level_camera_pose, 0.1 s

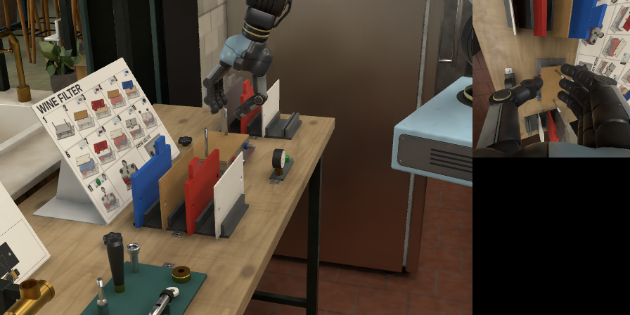R -26 478 1434, -33 94 11, -90 -34 28, 30, tips 0 -28 176, 30 26 178, 0 26 178, -30 25 178. Camera 684, -1 39 92, 100 2 0
R494619608467594511410466528030t500500500i500500500m500500500r500500500

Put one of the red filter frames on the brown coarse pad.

R490618601477597508407476529030i500501500m500501500
